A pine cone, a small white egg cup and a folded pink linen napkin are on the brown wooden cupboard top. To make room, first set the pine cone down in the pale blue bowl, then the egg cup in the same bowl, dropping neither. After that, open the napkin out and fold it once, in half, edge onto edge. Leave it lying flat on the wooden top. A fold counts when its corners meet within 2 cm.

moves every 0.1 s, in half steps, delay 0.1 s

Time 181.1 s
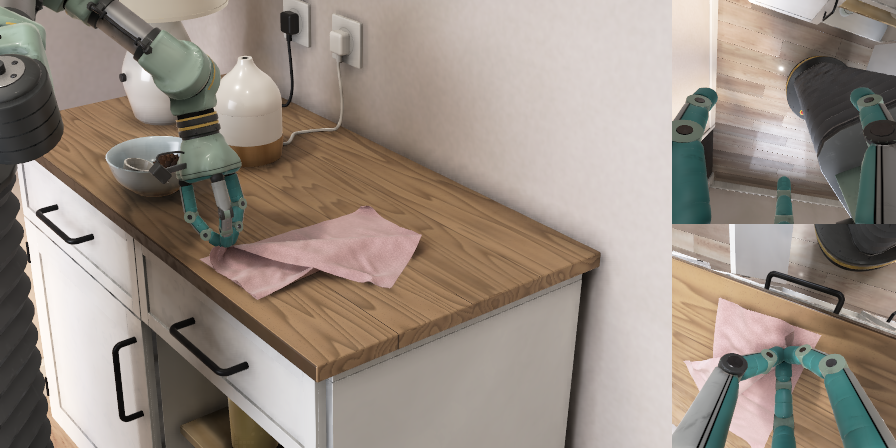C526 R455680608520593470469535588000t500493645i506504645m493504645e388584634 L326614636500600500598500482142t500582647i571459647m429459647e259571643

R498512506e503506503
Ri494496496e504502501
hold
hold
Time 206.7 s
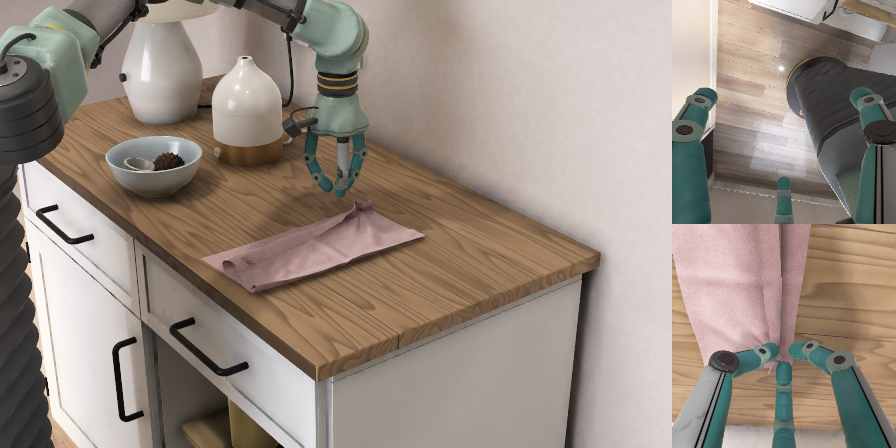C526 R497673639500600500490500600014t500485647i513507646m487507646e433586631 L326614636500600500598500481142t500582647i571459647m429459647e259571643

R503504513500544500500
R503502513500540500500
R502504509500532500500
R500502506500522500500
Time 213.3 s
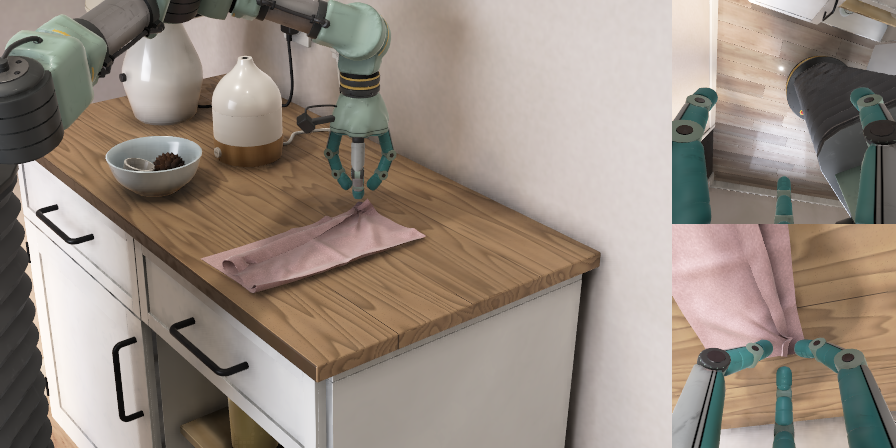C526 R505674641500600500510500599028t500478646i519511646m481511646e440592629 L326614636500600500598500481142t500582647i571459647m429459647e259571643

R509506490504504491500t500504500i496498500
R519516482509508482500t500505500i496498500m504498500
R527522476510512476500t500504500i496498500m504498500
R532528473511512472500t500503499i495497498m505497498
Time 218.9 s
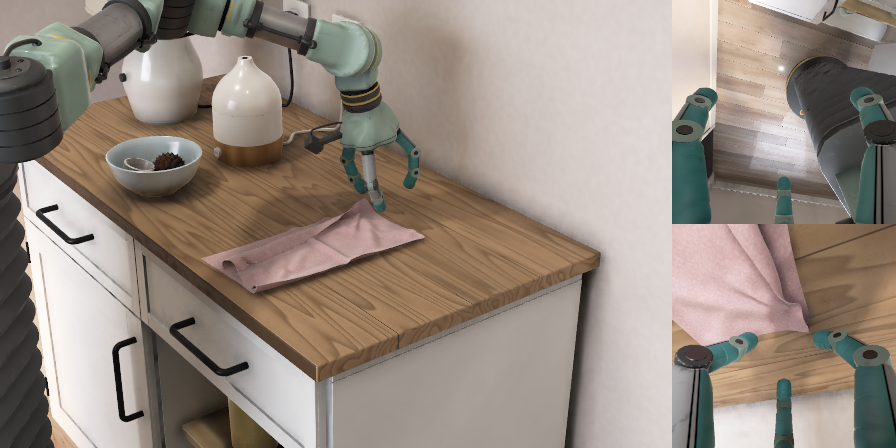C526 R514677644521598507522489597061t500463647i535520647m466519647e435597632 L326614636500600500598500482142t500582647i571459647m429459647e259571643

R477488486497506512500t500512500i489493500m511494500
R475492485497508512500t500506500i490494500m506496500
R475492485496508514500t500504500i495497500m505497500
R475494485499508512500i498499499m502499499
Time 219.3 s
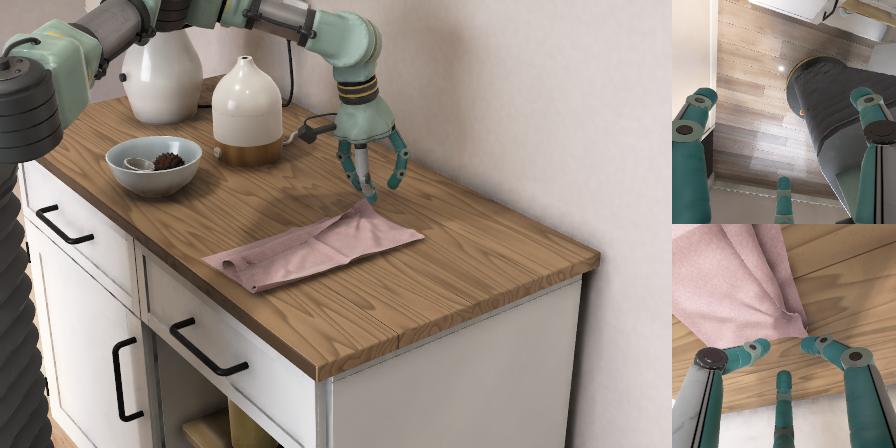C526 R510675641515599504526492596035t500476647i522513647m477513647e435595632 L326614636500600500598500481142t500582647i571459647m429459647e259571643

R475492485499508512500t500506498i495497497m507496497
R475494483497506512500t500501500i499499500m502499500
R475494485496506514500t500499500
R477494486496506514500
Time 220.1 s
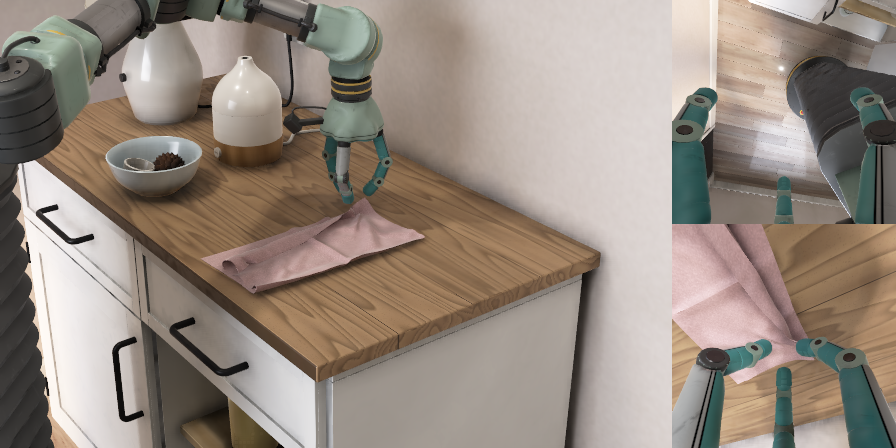C526 R502674637501600500535500594030t500477646i520511647m480511647e435592631 L326614636500600500598500481142t500582647i571459647m429459647e259571643

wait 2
R499496498
hold
Rt500504500i496498500m504498500
R499498498498496499500t500505500i495498500
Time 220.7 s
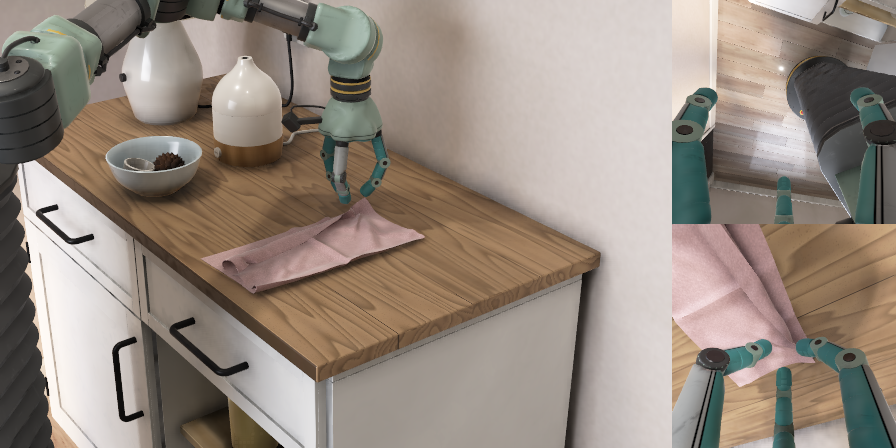C526 R502674637500600500535500594029t500477646i520511647m481511647e436592631 L326614636500600500598500482142t500582647i571459647m429459647e259571643

R501500498496490499500i495498500m504497500e502500499
R502502499494480498500t500505500i495497500m505497500
R504504499492472498500t500503499i495497498m505497498
R507506498490466497500t500513494i484491491m516491491
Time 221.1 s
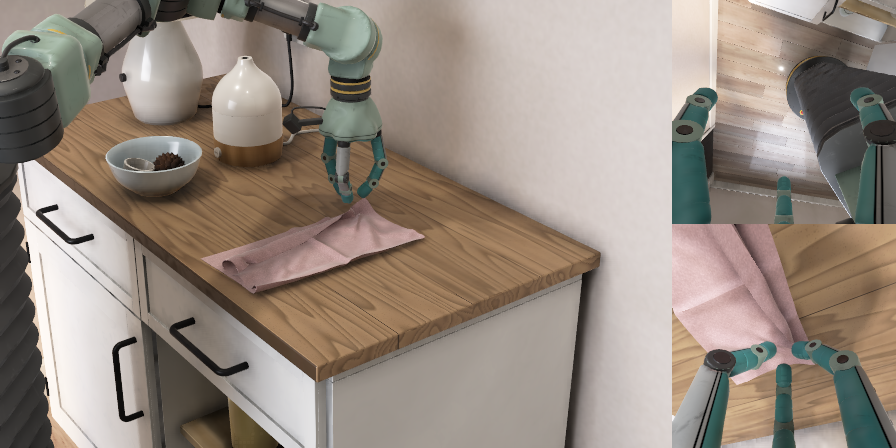C526 R502675637501600497526503597016t500484646i514508647m486508647e436592631 L326614636500600500598500481142t500582647i571459647m429459647e259571643

R505506497490462497500t500503499i496497498m504498498
R507506498490460497500t500508496i489494494m511494494
R505506497488460499500t500496502i503502502m497502502
R507508498488460499500t500504498i494497497m506497497
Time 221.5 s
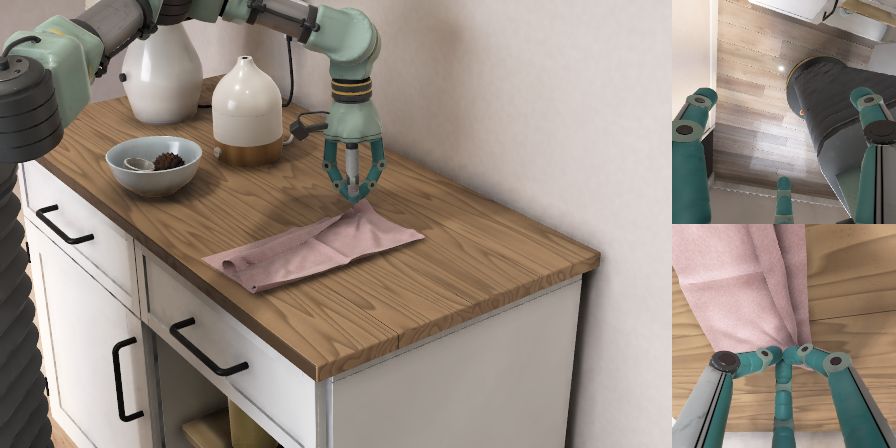C526 R504676637503600492505508600000t500490643i506503643m494503642e436593631 L326614636500600500598500481142t500582647i571459647m429459647e259571643

R505508497487460501500t500495503i507504504m494504504
R507508498487460501500t500496503m494504504
R507506498487460501500
R507506498487460501500
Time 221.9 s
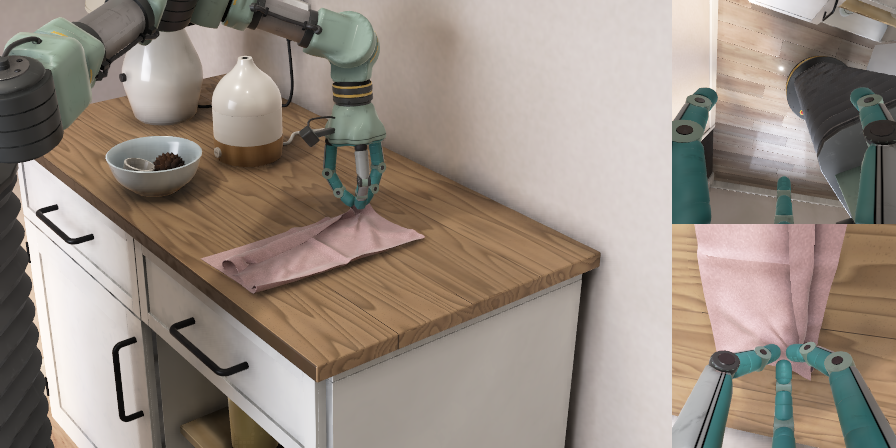C526 R505678636506599484477517596012t500486646i512507646m488507646e437596631 L326614636500600500598500481142t500582647i571459647m429459647e259571643

R505506497489462503500
R505510497489466503500e511512497
R505516497491472502500
R503520497494480500500
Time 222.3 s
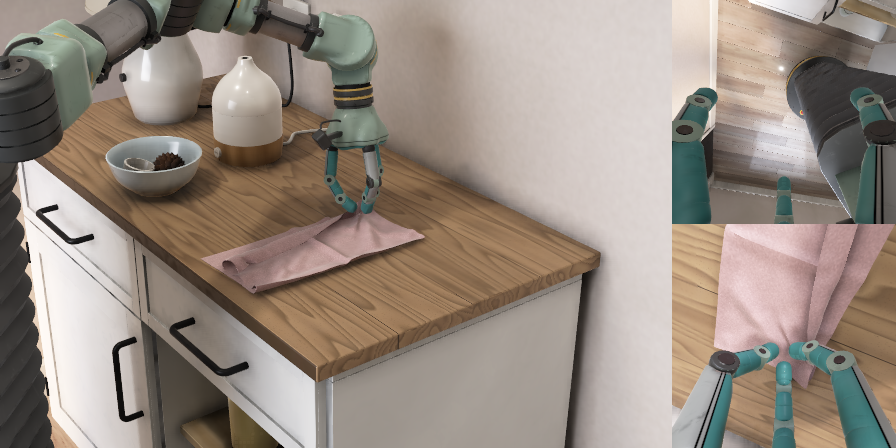C526 R506680636508598479459522588014t500485647i513507646m487507647e438597631 L326614636500600500598500482142t500582647i571459647m429459647e259571643

R501524496496488501500
R499518498
R498510499
R498502499
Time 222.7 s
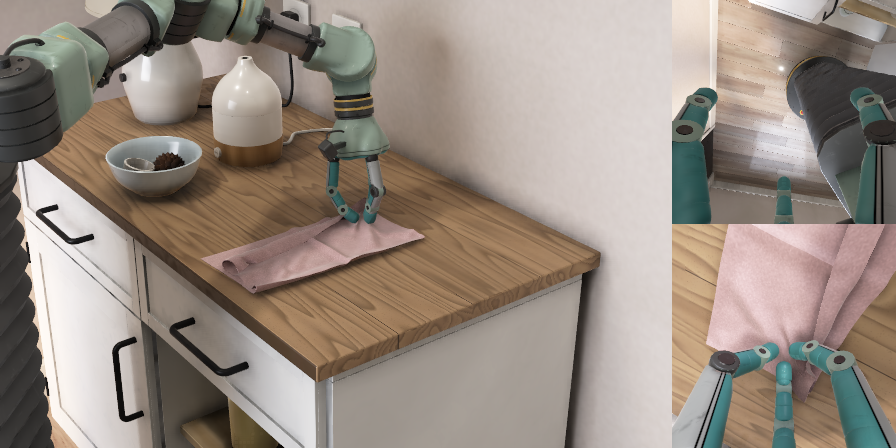C526 R507684636509597477452524584014t500485647i513507646m487507647e439600631 L326614636500600500598500481142t500582647i571459647m429459647e259571643

hold
hold
R497498495t500497500i502502500m497503500
R496498493t500496500i503502500m495504500
R494498492501502498500t500495500i504503500m493505500
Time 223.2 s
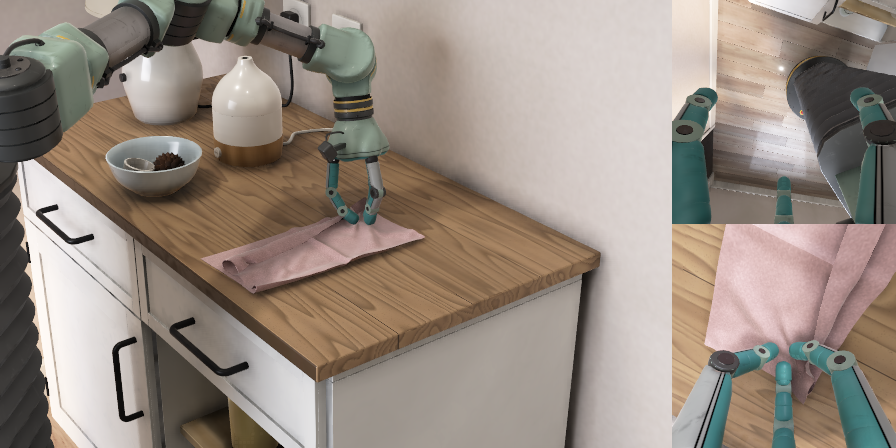C526 R507685636509597477452524585017t500483647i514508646m486508646e439600631 L326614636500600500598500481142t500582647i571459647m429459647e259571643

R494498492m494505501
R494496492t500496500i505503500m492506501
R494496490t500496500i506503501m492506501
R494498492500502500500t500495500i506503500m491506501
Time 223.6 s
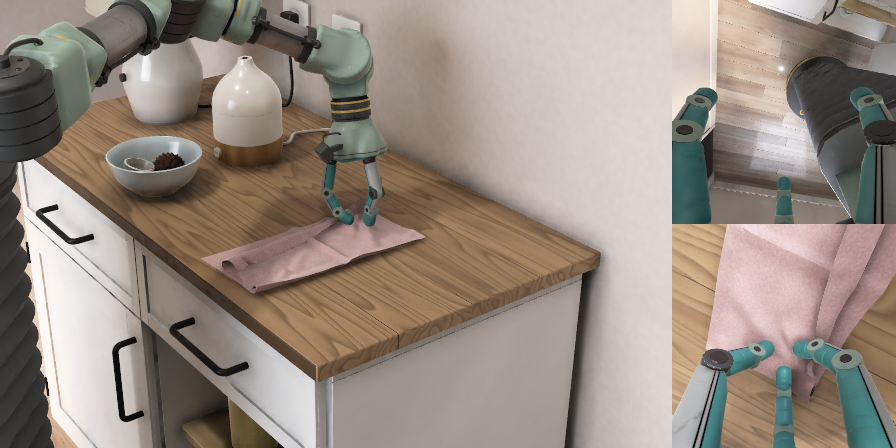C526 R506684634509597477453524585029t500478647i519511646m480512646e438599631 L326614636500600500598500482142t500582647i571459647m429459647e259571643

R494498492t500496500m492505501
R496498493t500495500i504502500m492506501
R496498493t500495500i504502500m491506501
R496498493501500498500t500495500i504502500m492506501
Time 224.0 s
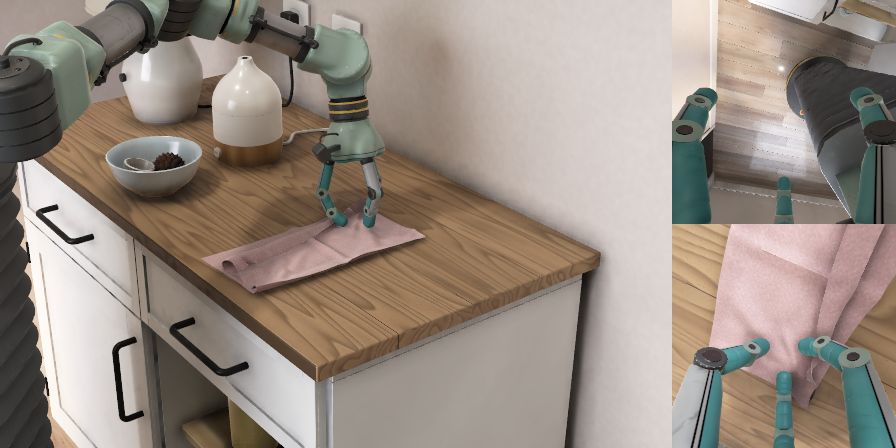C526 R505684633509597477454524585041t500472647i524513646m474515646e437599632 L326614636500600500598500481142t500582647i571459647m429459647e259571643

R494498492t500495500i504503500m491506501
R494498492i504503500m492506501
R494498492t500495500i505503500m491506501
R496498493502502501500
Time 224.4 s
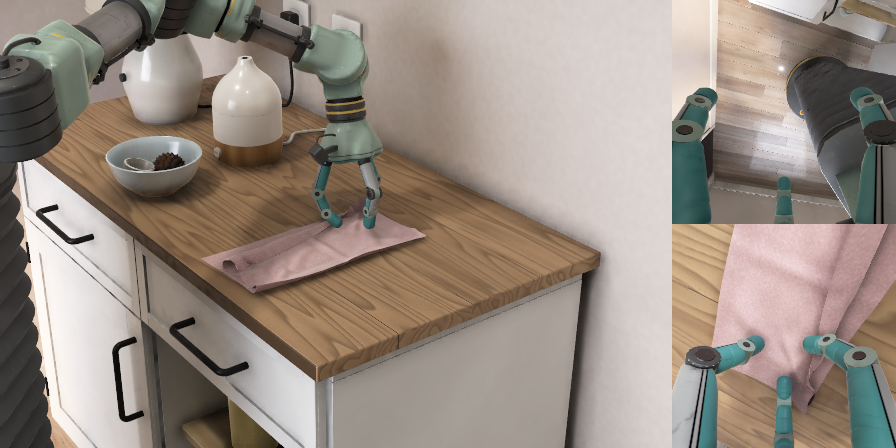C526 R504684632510597477454525586053t500467647i528516646m468519646e435598632 L326614636500600500598500481142t500582647i571459647m429459647e259571643

R496498493t500495500i505503500m492505501
R496498493
R494498492t500495500i505503500m493505501
R494498492i503502500
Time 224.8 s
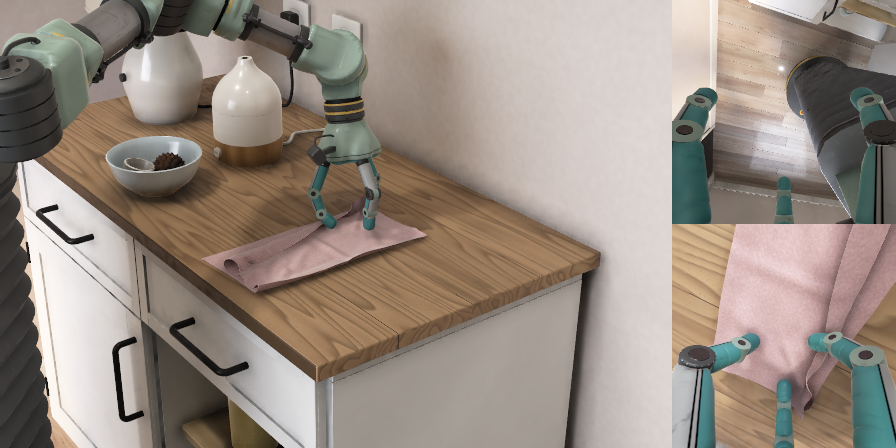C526 R503684631510597478455524586064t500462647i533519646m462522646e435597632 L326614636500600500598500482142t500582647i571459647m429459647e259571643

R494500492t500495500i504502500m493505501
R494500492
R494500492t500495500i504503500m494505501
R494500492i504502500
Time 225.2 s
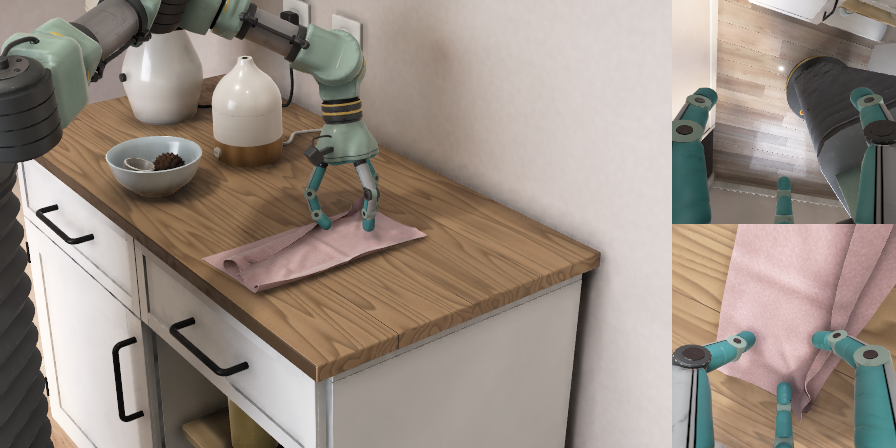C526 R503683630510597479455524586074t500457647i537521646m458524647e434596632 L326614636500600500598500481142t500582647i571459647m429459647e259571643

R496500493t500495500i505503500m495504500
R496500493m495504500
R494500492t500495500i504503500m494505500
R494500492i504502500
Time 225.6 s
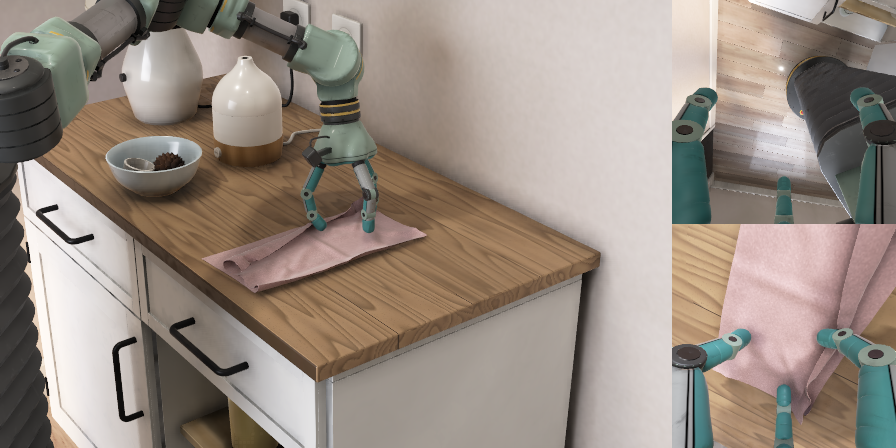C526 R502683629510597479455524586083t500452647i541524646m454526647e433595633 L326614636500600500598500481142t500582647i571459647m429459647e259571643

R494500492t500495500i504502500m495505500
R494500492t500496500i504502500m495504500
R494500492t500495500i504502500m495505500
R494500492t500496500i504502500m495505500
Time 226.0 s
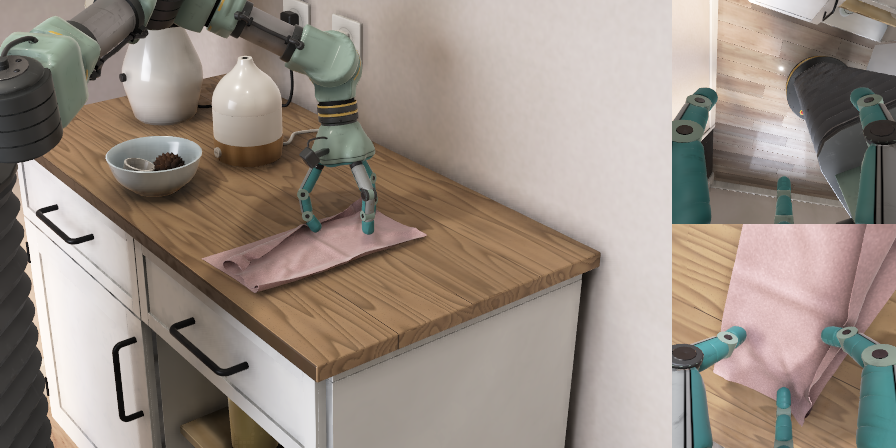C526 R501683628510597479455524586092t500447647i545526646m450528647e433595633 L326614636500600500598500481142t500582647i571459647m429459647e259571643

R496500493t500495500i504503500m495505500
R494500492i504502500
R494498492t500496500i504502500m495505499
R494498492t500496500i504502500m495505499
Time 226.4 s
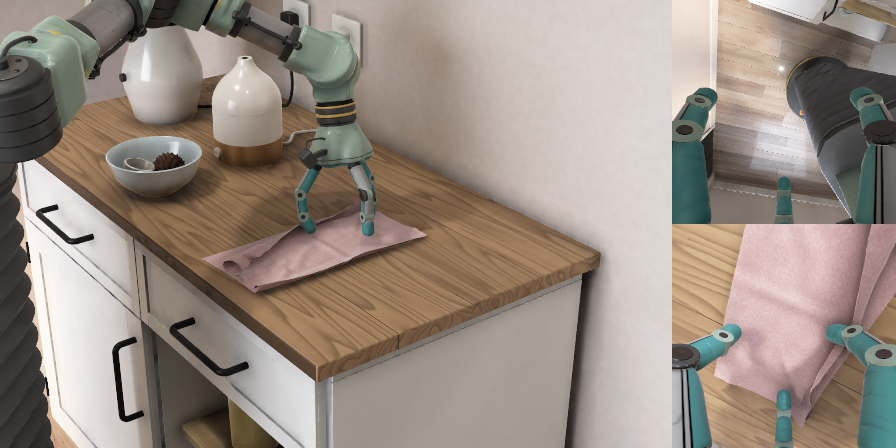C526 R500683627510597479455524586102t500442647i550529647m446531647e432594633 L326614636500600500598500481142t500582647i571459647m429459647e259571643

R494498492498500499500t500496500i504502500m496505499
R494498492t500496500i504502500m496504500
R494498492t500497500i503502500
R496498491t500496500i504503500m496503500
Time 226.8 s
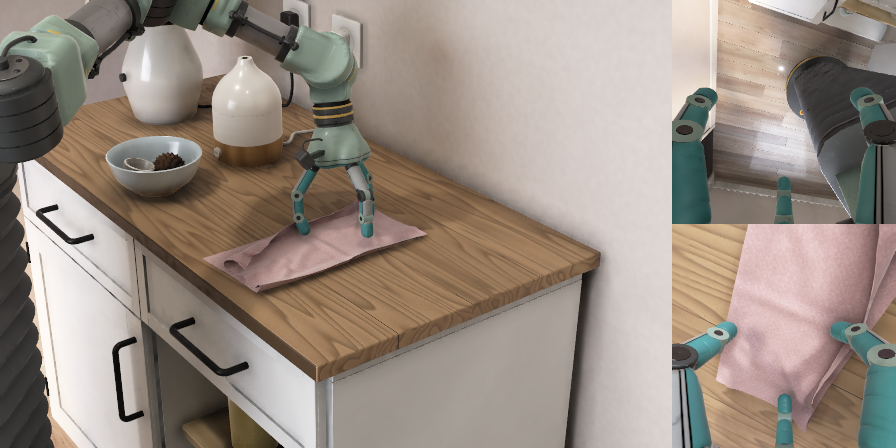C526 R499683626511597478456524586113t500437647i554531647m441535646e431594633 L326614636500600500598500482142t500582647i571459647m429459647e259571643

R496498493t500496500
R496498493t500495500i504503500m497502500
R494498492t500496500i504502500
R494498490t500495500i505502500m496502500e502496499
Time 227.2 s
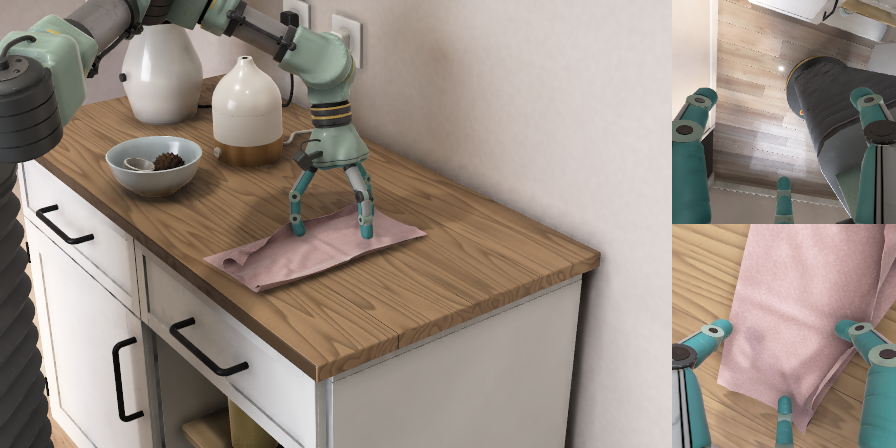C526 R499683625511597478456524586122t500432647i558534647m438537646e430593633 L326614636500600500598500481142t500582647i571459647m429459647e259571643

R494498490i504502500
R496496493t500496500i505503500m496502501
R496496493500502500500
Rm500500501
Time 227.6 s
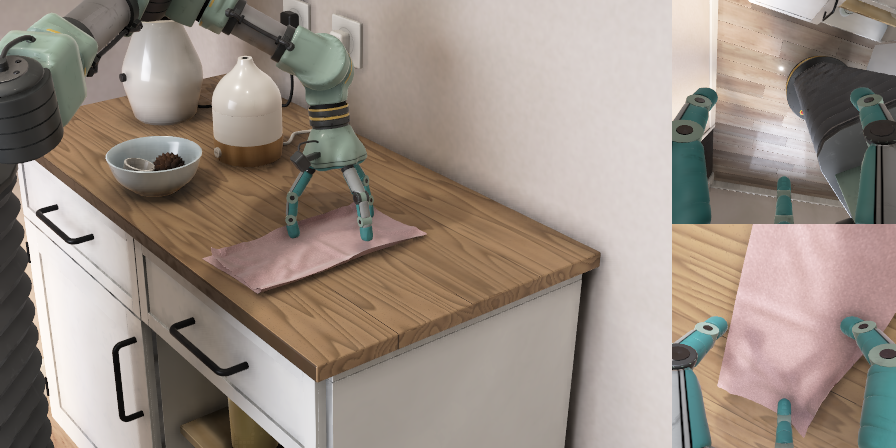C526 R498683624510597478456524586133t500427647i563537647m433539646e430592633 L326614636500600500598500482142t500582647i571459647m429459647e259571643

hold
Ri499499500m502498500
Rm503498500
hold
Rm502499500
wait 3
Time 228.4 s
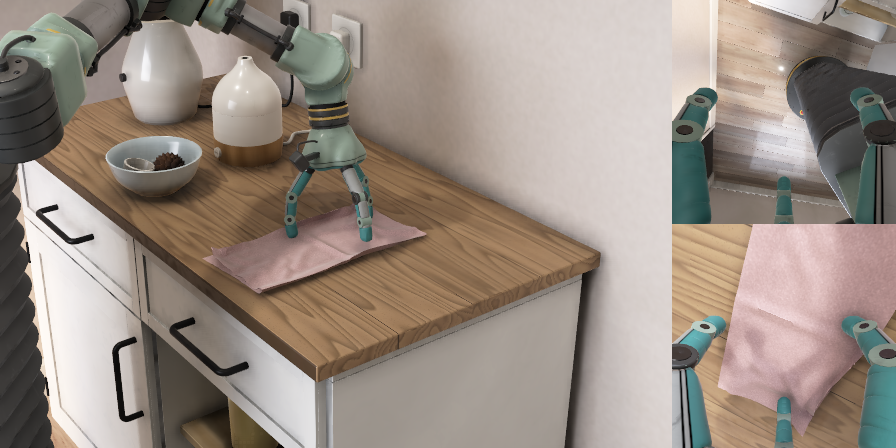C526 R498683623510597478456524587132t500426647i564537647m436537647e430592633 L326614636500600500598500481142t500582647i571459647m429459647e259571643

R499490498
R499480498t500503500i497498500m504498500
R497464497t500511500i490494500m510494500
R495458495502500501500m510494500
R489462493t500509500i490495500m510494500
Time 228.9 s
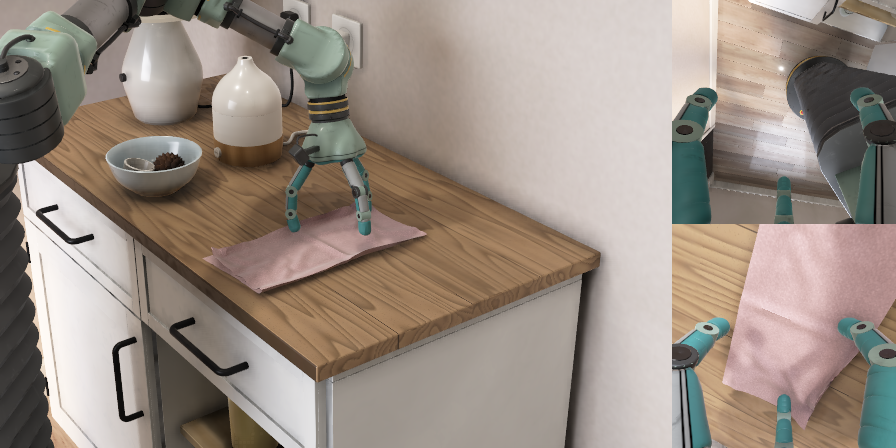C526 R498678623510597478456524587114t500435647i556532647m443533647e429588633 L326614636500600500598500481142t500582647i571459647m429459647e259571643

R484476492504502501500t500505500i490495500m510494500
R480488491504502501500t500504500i490494500m510494500
R478494490504502501500t500505500i490494500m510494500
R478496488503502503500t500507500i490494500m510494500
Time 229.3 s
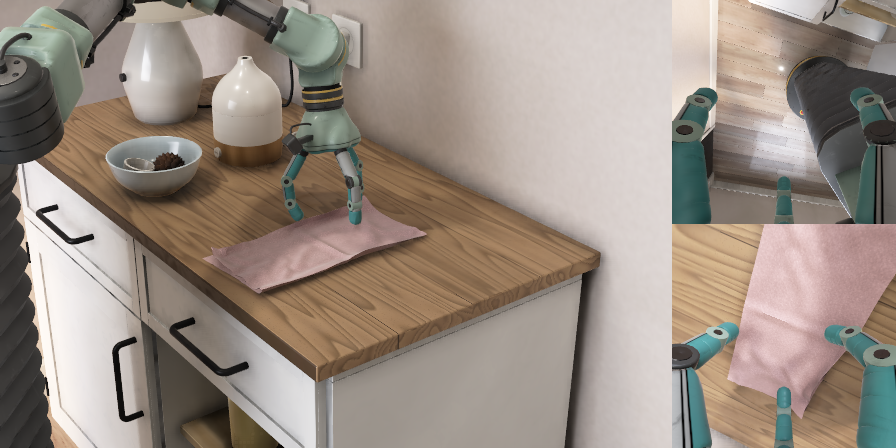C526 R495675622510598480457522588093t500441647i545526647m455526647e427585632 L326614636500600500598500481142t500582647i571459647m429459647e259571643

R476496488505502503500t500508500i490494500m510494500
R478496488506502502500t500509500i490494500m510494500
R477498486506502502500t500509500i489494500m511494500
R479498486504504501500t500510500i489494500m511494500
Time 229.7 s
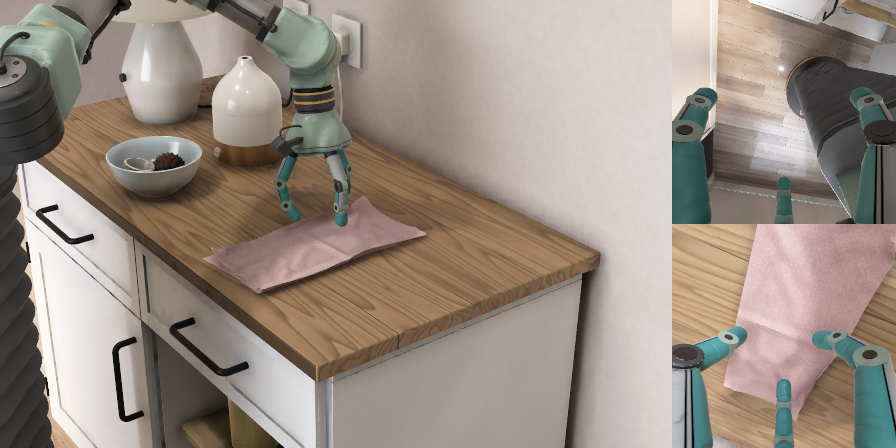C526 R491675620508598483458519589068t500451647i534519647m466519647e425582632 L326614636500600500598500482142t500582647i571459647m429459647e259571643

R478496488504504501500t500512500i489494500m511494500
R478496490504502501500t500512500i489493500m511494500
R476496488503502503500t500513500i489493500m511494500e495484497
R476498488505502503500t500513500i495497500m505497500
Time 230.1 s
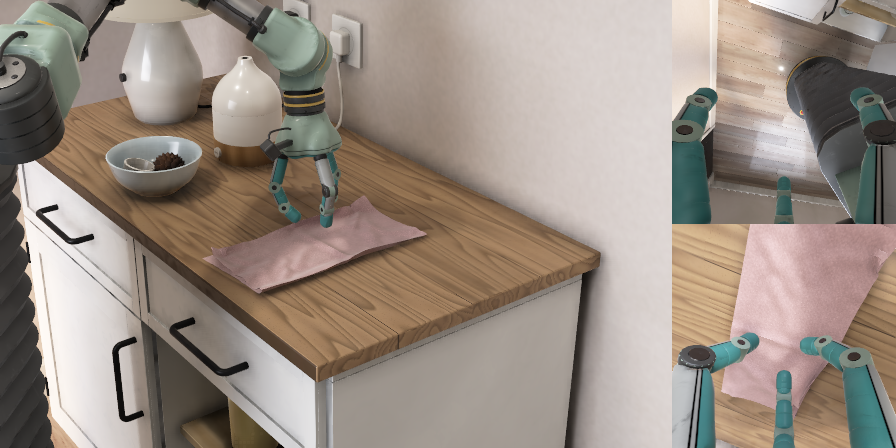C526 R487675618507599485459516590039t500466647i521512647m479512647e423579632 L326614636500600500598500482142t500582647i571459647m429459647e259571643

R479498486506504502500t500513500i495497500m505497500
R479498486506504502500t500508499i498499499m502499499
R478498488t500508496i486492494m513492494
R478498488503502503500t500504500i498499500m502499500
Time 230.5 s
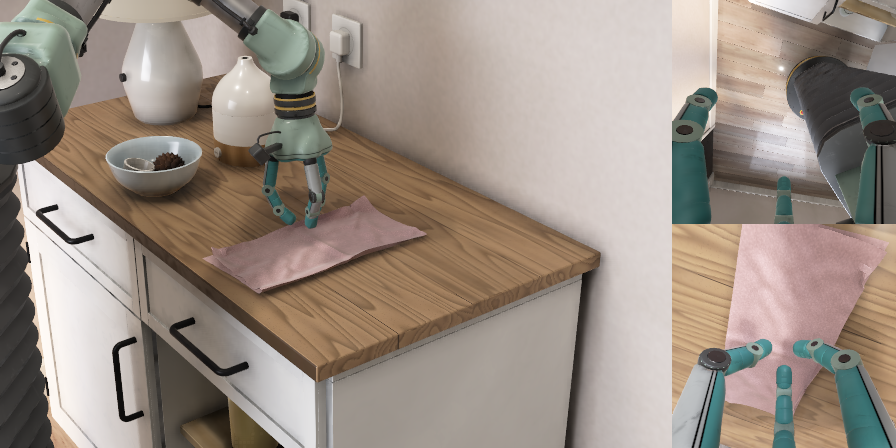C526 R483675617506599488461513591025t500478647i517509647m483510646e423577631 L326614636500600500598500481142t500582647i571459647m429459647e259571643

R478496490504502501500t500507498i492496496m507496497
R478496488506502502500t500514494i485492490m515492491
R476496488506502502500t500499500i502501500m499500500
R479498486505502503500t500496503i508505504m493504504
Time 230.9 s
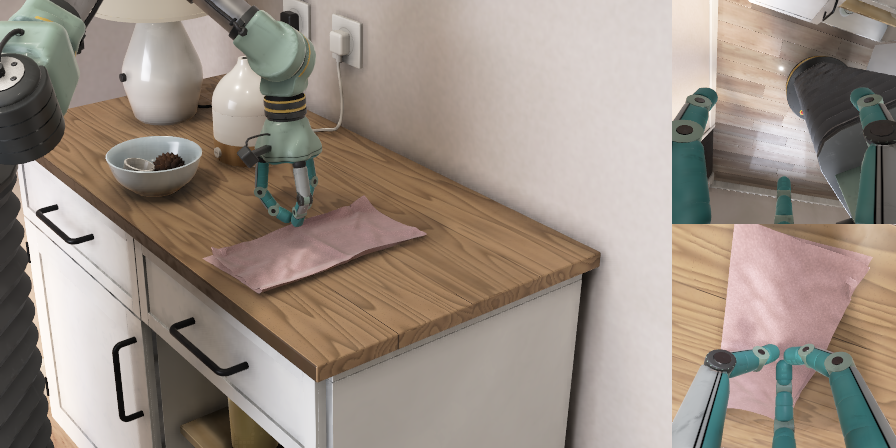C526 R479675615504600491462510592001t500489642i506502641m493503642e421574630 L326614636500600500598500482142t500582647i571459647m429459647e259571643

R478498488503504503500
R478498488503504503500i506504503
R476498488504502501500
R476498488506502502500
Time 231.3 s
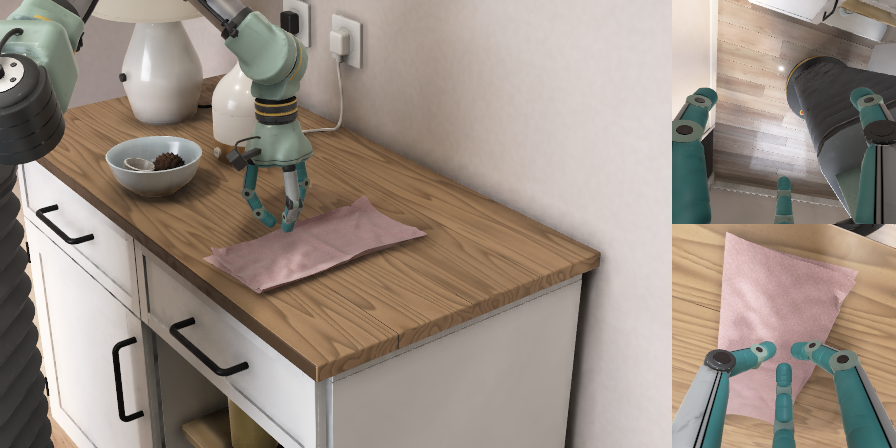C526 R476675613503600493464508593019t500482647i515509646m485508646e421572630 L326614636500600500598500481142t500582647i571459647m429459647e259571643

R478496488506502502500
R479496486
R479498486503502503500e500488494
R478498488503502503500
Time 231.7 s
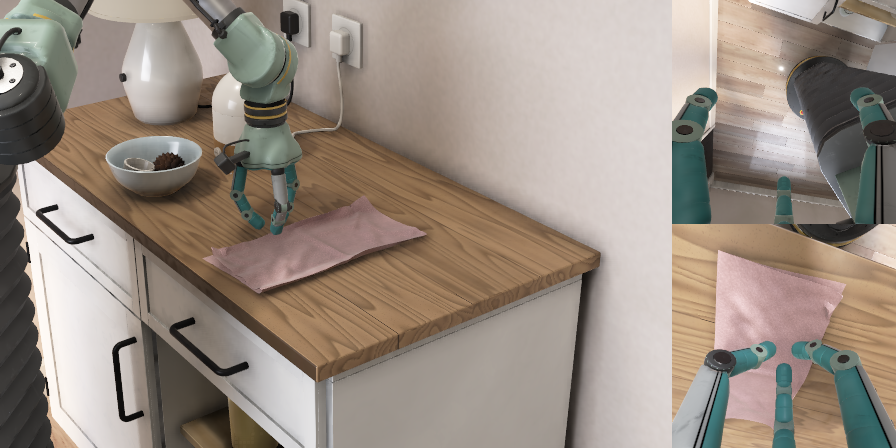C526 R471675611502600496465504593020t500482647i515509646m485509647e420569628 L326614636500600500598500481142t500582647i571459647m429459647e259571643

R478498488505504503500
R478496488
R480498489504504501500
R484498492504502501500
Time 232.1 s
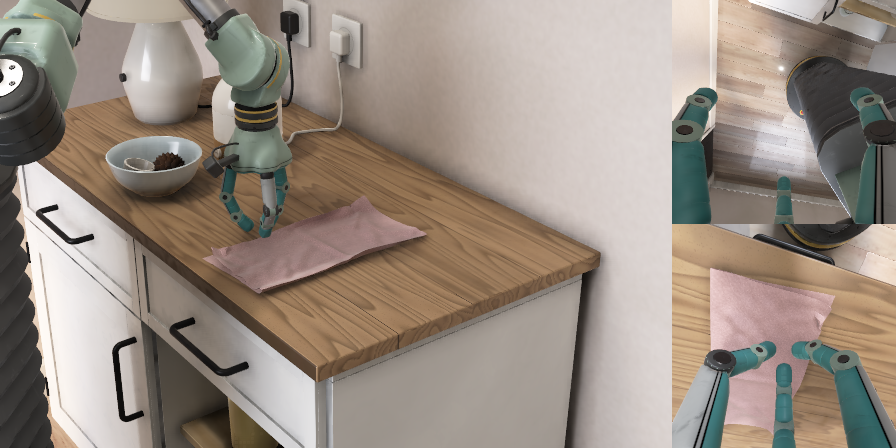C526 R468675610500600498466502594020t500482647i515509646m485509647e420567627 L326614636500600500598500482142t500582647i571459647m429459647e259571643

R489498493
hold
hold
R499498498
hold
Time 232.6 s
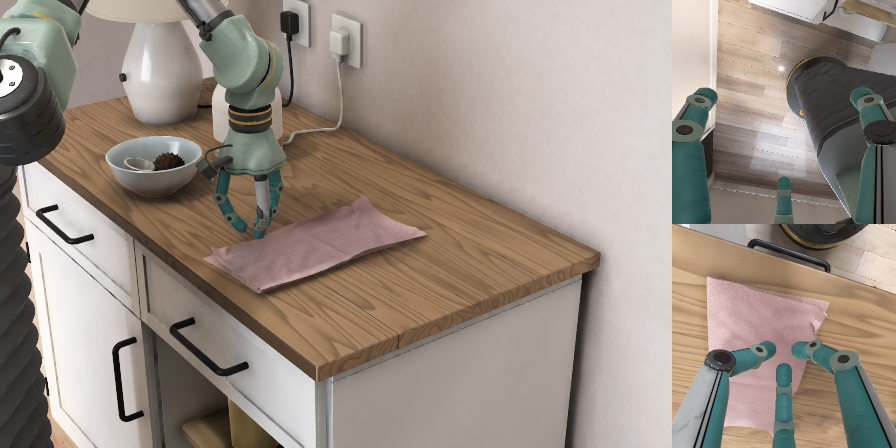C526 R466675609500600500467500594020t500482647i515509646m485509647e420566627 L326614636500600500598500481142t500582647i571459647m429459647e259571643

hold
R496500499498496499500t500494500i506503500m494504500
R494502498497492497500
R489506501493482494500
R485508502490476491500
R481512503486468490500
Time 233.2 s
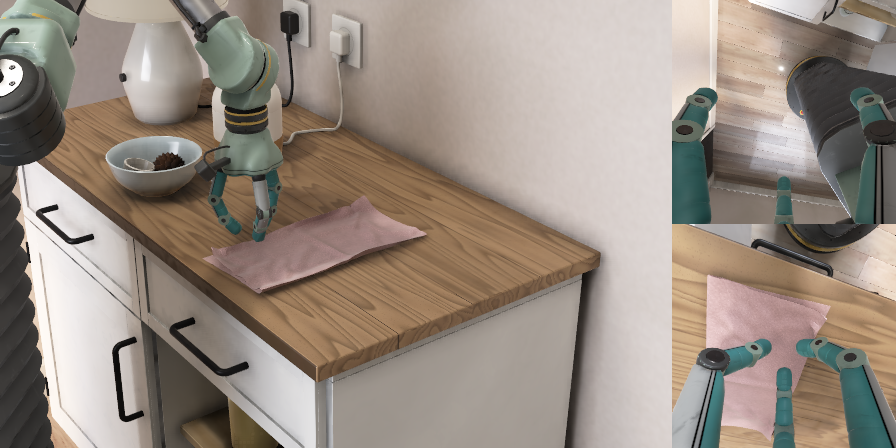C526 R465676609503600496459505591032t500476647i521512646m479512647e416568629 L326614636500600500598500481142t500582647i571459647m429459647e259571643

R481512503484466490500e443526520
R481514503482464489500e442528518
R481514503482466489500
R481518501484470492500
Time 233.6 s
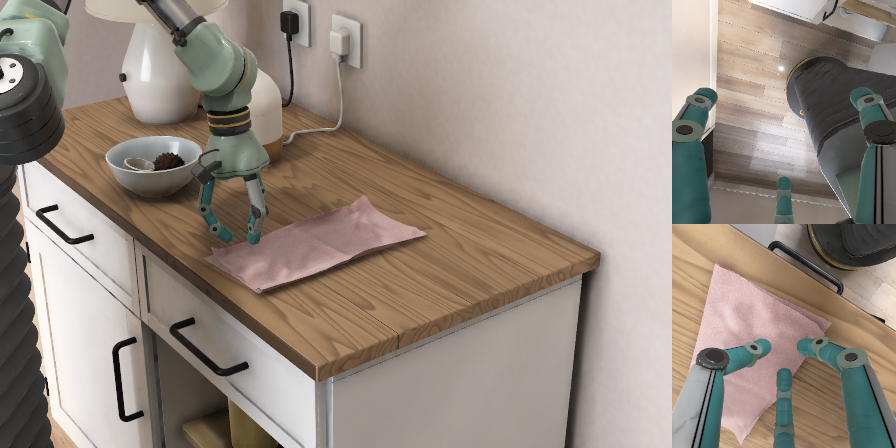C526 R462679610511599487441517579033t500476647i521512646m479513647e406573632 L326614636500600500598500481142t500582647i571459647m429459647e259571643

R485520502487474495500
R490524499490482497500
R494526498494490498500
R499520498
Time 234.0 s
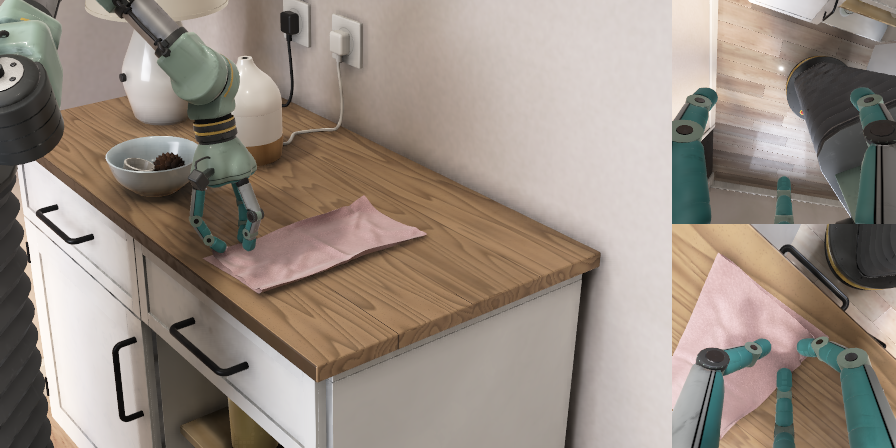C526 R459683610516597482432524570033t500476647i521512646m479513647e400578634 L326614636500600500598500481142t500582647i571459647m429459647e259571643

R501512498
R501504498
hold
Rm498500501
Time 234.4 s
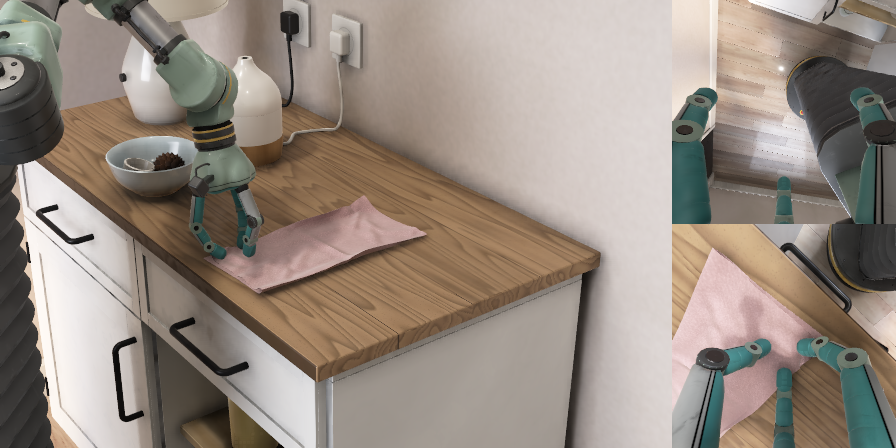C526 R459684611516597482432524569032t500476647i521512646m480512646e400579634 L326614636500600500598500481142t500582647i571459647m429459647e259571643

Rm498501501
hold
R501502496500502500500t500497500i502502501m496503501
R497502495500510500500i503503501m495503502
R495500495500520500500t500496500i505504501m493504502
R493500494500526500500t500497500i506504501m492504502
R493502494500526500500i506505500m492505501
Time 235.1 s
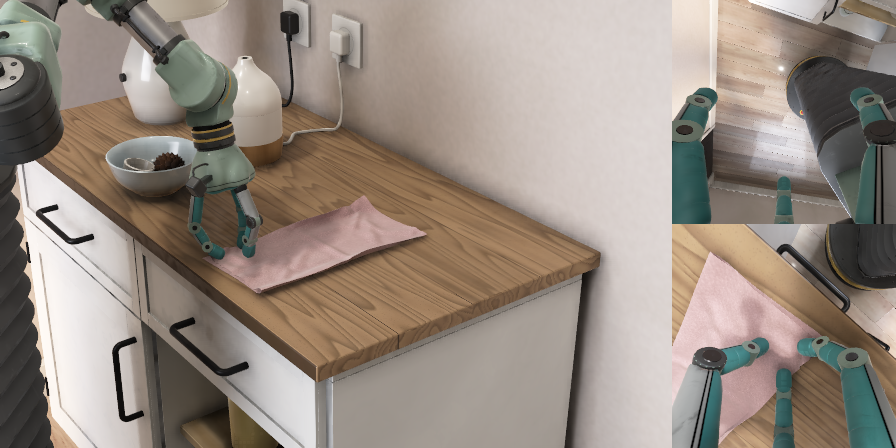C526 R459684610515597481437524574037t500472647i523513646m477513646e399580634 L326614636500600500598500482142t500582647i571459647m429459647e259571643

R493502494500524500500t500497500i508505501m490506501
R491502494500522500500t500497500i508505501e499508502
R491500494500520500500t500496500i509506501m489507501
R491500494500518500500t500496500i510506501m489507501
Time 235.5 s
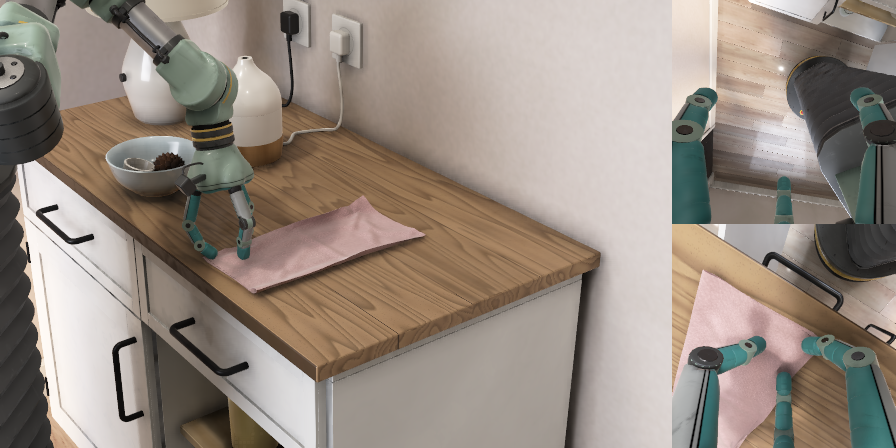C526 R457684609513597479448524582046t500469647i526515646m473515646e399581635 L326614636500600500598500481142t500582647i571459647m429459647e259571643

R493500496500516500500t500496500i511507501m488507501
R493502496500516500500t500496500i511506501m489507501
R493502496499514502500t500496500i511506501m489506501
R495502495499512502500i507504501
